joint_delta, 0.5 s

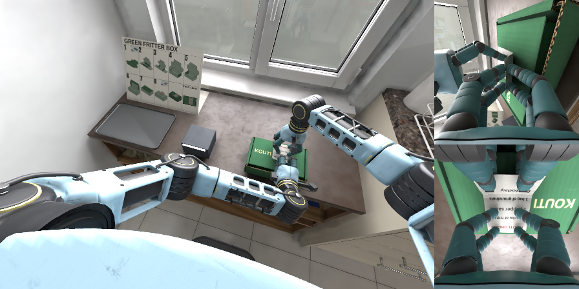R joints 67 21 -83 63 71 -80 -48, 554 -127 822, 0 0 -100, -1 100 0, 25, tips 19 -21 131, 19 20 131, -19 21 131, -19 -21 131. L joints 45 -9 -96 71 -17 -83 99, 484 -127 834, 88 0 -47, -47 -1 -88, 0, tips 19 7 130, 19 -7 130, -19 -6 131, -19 7 131. Torso joints 720. Base. Head 17 56. Camera 119 19 1408, 53 17 -83, 29 -96 0

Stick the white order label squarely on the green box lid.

R494496498489499509495503t500501500i500503501m500500500r500500500 L500499500498500501500500t500499500i500500500m500501500r500497499 B500500500
